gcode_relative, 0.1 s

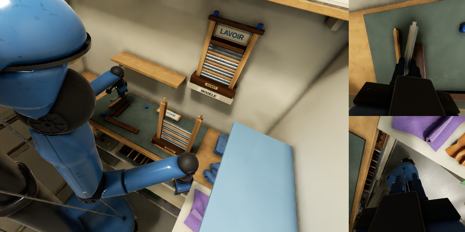R 320 -385 981, 0 0 -100, -58 -82 0, 26. L 512 306 967, 19 23 -95, 3 -97 -23, 16. Base. Camera 39 -481 1696, 59 40 -70, 67 -73 15

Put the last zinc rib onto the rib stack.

T2 G91 G1 X-0.1 Y-5.8 Z4.0 A0.0 B-0.1 C-1.0 S0.4
